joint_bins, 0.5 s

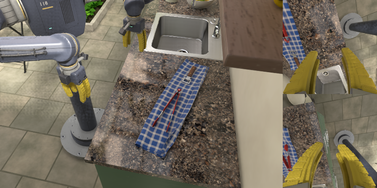R joints 106 32 -104 107 -107 97 -75, 553 -131 183, -1 0 -100, -89 -46 1, 43. L joints 106 54 -98 134 133 -105 51, 414 243 189, 0 0 -100, -88 -47 0, 68. Camera 1191 -277 837, -55 40 -73, 59 81 0

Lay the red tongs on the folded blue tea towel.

done
